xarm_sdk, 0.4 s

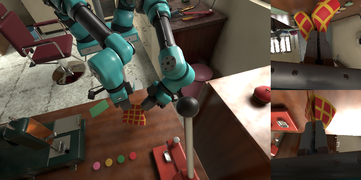R 821 -37 154, 22 14 -97, -97 9 -21, 4. L 835 37 122, 6 -79 -61, 97 -9 21, 2. Camera 1113 -47 599, -62 12 -78, 32 94 -11
right.set_servo_cartesian([820.9, -36.6, 153.8, -167.8, 9.1, -93.2])
right.set_gripper_position(35)
left.set_servo_cartesian([834.5, 37.5, 121.5, 161.1, 49.7, 70.2])
left.set_gripper_position(19)

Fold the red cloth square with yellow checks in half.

right.set_servo_cartesian([855.1, -34.2, 134.5, -160.8, 16.0, -89.9])
right.set_gripper_position(0)
left.set_servo_cartesian([868.0, 44.9, 116.2, 157.4, 34.2, 72.4])
left.set_gripper_position(0)
